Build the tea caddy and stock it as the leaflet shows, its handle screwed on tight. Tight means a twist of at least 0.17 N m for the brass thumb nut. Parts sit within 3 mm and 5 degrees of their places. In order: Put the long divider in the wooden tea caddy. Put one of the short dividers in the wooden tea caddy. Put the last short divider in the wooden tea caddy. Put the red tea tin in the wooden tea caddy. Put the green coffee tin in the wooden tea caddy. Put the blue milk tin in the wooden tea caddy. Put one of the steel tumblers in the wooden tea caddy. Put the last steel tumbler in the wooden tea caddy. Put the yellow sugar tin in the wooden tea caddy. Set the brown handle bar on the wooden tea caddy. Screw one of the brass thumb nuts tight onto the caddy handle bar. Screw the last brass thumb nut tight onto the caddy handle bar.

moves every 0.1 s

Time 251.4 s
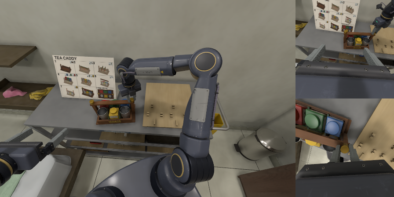C551 R476639360500600501593500537024e547560334 L416595293500553585600500500110e467549185

R500499499500553500500
R500499499500553500500
R500499499500553501500
R500499499500553501500
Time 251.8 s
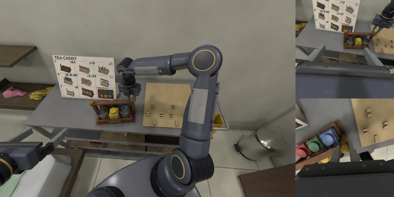C551 R476639360500600501592501461024e545556330 L416595293500553585600500500110e467549185

R500499499500553500500
R500499499500551500500
R501499499500539500500
R501499499500525500500
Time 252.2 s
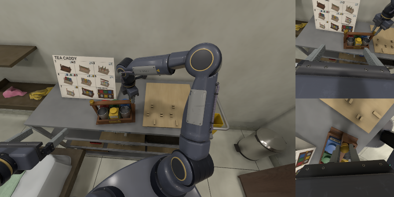C551 R476639359500600500551501414025e542552327 L416595293500553585600500500110e467549185

R501499500500519500500
R501499499500518500500
R500499499500518501500
R500499499500517500500
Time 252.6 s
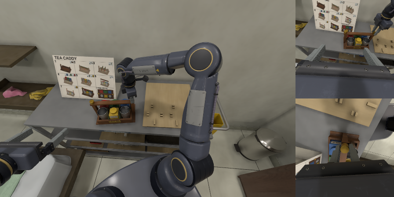C551 R476639359499600500527500404025e541551326 L416595293500553585600500500110e467549185

R500499499500510500500
hold
R500499499500501500500
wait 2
R500499499500500500514
R500499499500500500511
hold
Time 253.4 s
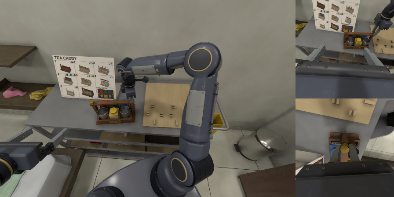C551 R476639359500600500521500402025e540551325 L416595293500553585600500500110e467549185

hold
hold
hold
R501499499500497500500
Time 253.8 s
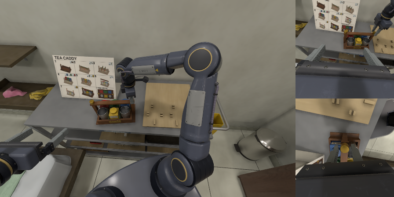C551 R476638359500600500521500402036e540551325 L416595293500553585600500500110e467549185

R501499499500478500500
R501499499500458500500e509508508
R501500500501447500500
R501500500501447500500
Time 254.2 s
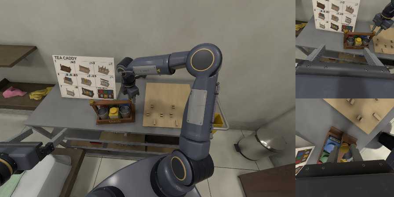C551 R476638359500600501567501426036e543553328 L416595293500553585600500500110e467549185

R500500499500447500500
R500500499500450500500
R500499499500468500500
R500499499500489500500
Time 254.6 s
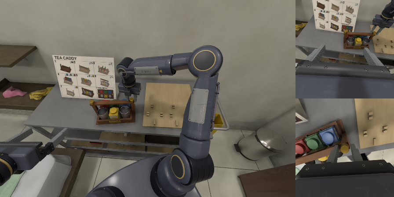C551 R476638359500600500598500483036e545556331 L416595293500553585600500500110e467549185

hold
R501499499500500500465
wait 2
R500500499
hold
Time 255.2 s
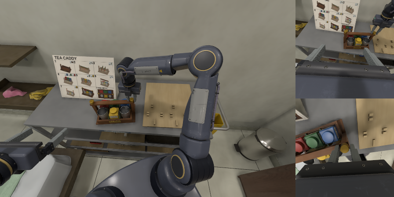C551 R476638359500600500599500484025e545556331 L416595293500553585600500500110e467549185

hold
R500500499500501500500
R500500499500508500500
R500500499500515500500
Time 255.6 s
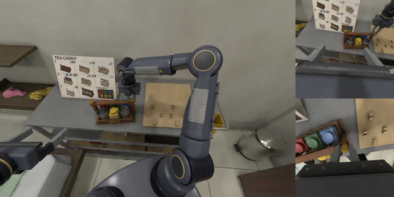C551 R476638359500600500598500480025e545556331 L416595293500553585600500500110e467549185

R500500499500519500500
R500499499500519500500
R500499499500519500500
R500499499500519500500
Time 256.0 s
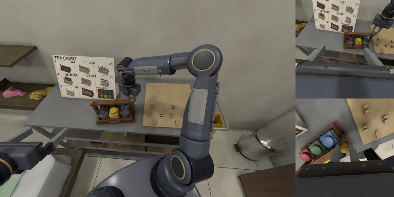C551 R476638359500600500589500455025e544555329 L416595293500553585600500500110e467549185

R500499499500512500500
hold
hold
R501499500500509500500
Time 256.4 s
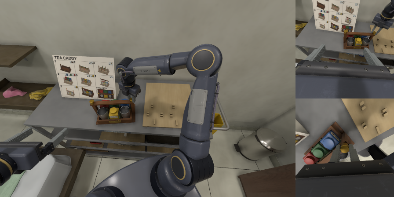C551 R476638359500600500584500446024e543554329 L416595293500553585600500500110e467549185

R501499500500517500500
R500499499501520500500
R500499499501518500500
R500499499500511500500
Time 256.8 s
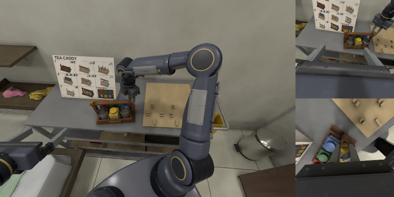C551 R476638359500600501568501427025e542553328 L416595293500553585600500500110e467549185

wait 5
R501499500
hold
hold
R501499500500508500500
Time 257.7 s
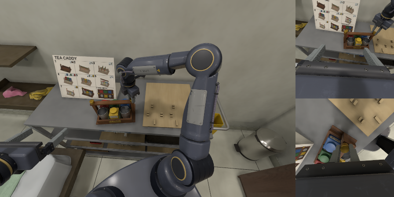C551 R476638359500600500566500424024e542553328 L416595293500553585600500500110e467549186

R501499500500516500500
R501499500500520500500
R501499500500518500500
R500499499500512500500
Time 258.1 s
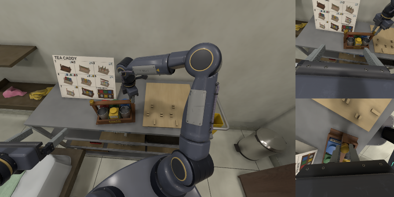C551 R476638360500600500546500411025e541552327 L416595293500553585600500500110e467549185

hold
hold
hold
hold
R500499499501508501500
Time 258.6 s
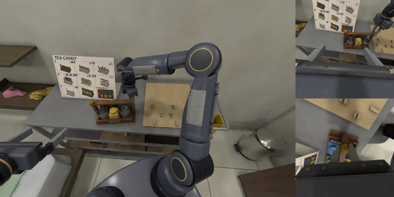C551 R476638360500600500542500409024e541552326 L416595293500553585600500500110e467549185

R500499499500516501500
R500499499500519500500
R500499500500518500500e499499500
R501499500500512500500
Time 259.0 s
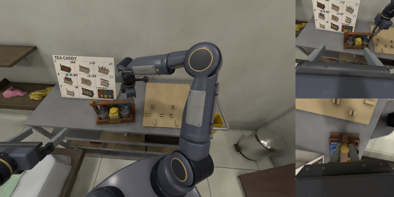C551 R476638360500600500519500402025e541551325 L416595293500553585600500500110e467549185

hold
hold
R501499500500503500500
R500499500500506500500
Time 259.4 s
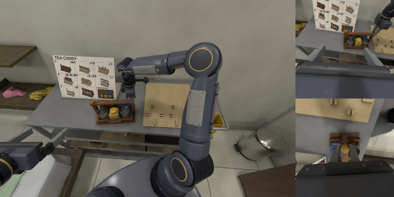C551 R476638360500600500514500401025e541551326 L416595293500553585600500500110e467549185

R500499500501507500500
R500499500501507500500
hold
hold
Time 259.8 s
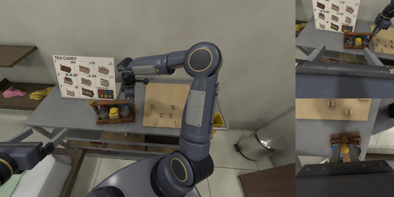C551 R476638360500600501506501400024e540551325 L416595293500553585600500500110e467549186

R500499500500507500500
R500499500500513500500
R500499500500510500500
hold
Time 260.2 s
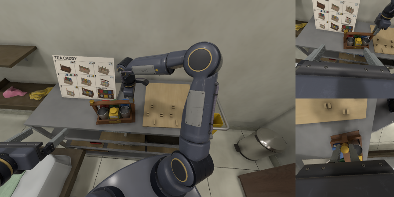C551 R476638360500600500495500400024e540550325 L416595293500553585600500500110e467549186

hold
R500499500500500500521
hold
hold
hold
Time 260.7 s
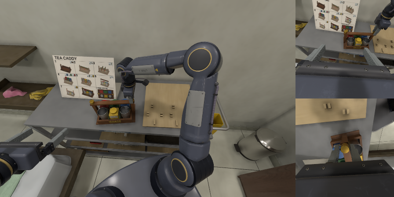C551 R476638360500600500494500400031e540550325 L416595293500553585600500500110e467549185

hold
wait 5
R500500498
hold
hold
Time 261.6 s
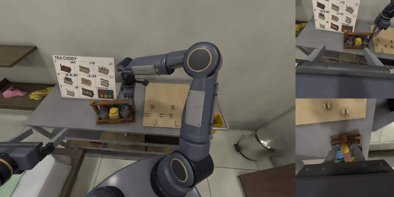C551 R476639359500600500494500400045e539550325 L416595293500553585600500500110e467549185

hold
R504486499502500501500
R509474497504500503500
R519469494509500506500
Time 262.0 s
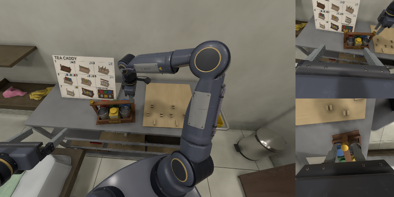C551 R479632359497600504494504400045e543548321 L416595293500553585600500500110e467549185

R529472492513501509540
R535475491515500511540
R535477491516500511540
R534479491516500511540
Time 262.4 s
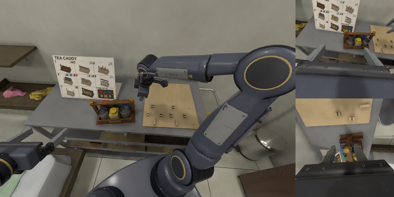C551 R493621355482595527491526404059e558538298 L416595293500553585600500500110e467549186

R532480492515500510540
R526483493512500508540
R520487495509500506530
R511493498
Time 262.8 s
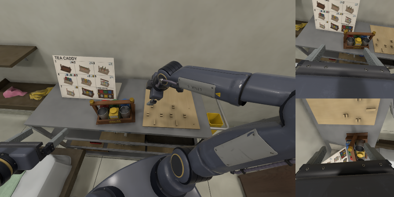C551 R503615353472586542487540409110e565536273 L416595293500553585600500500110e467549186

R503498500501500501500
hold
hold
hold
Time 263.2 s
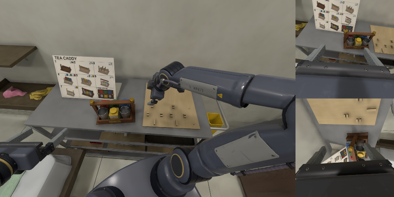C551 R503615353471586542487540409110e565536272 L416595293500553585600500500110e467549186

hold
hold
hold
hold
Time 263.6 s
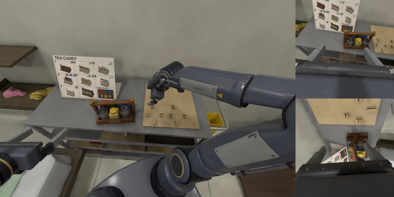C551 R503615353471586542487540409110e565536272 L416595293500553585600500500110e467549186

hold
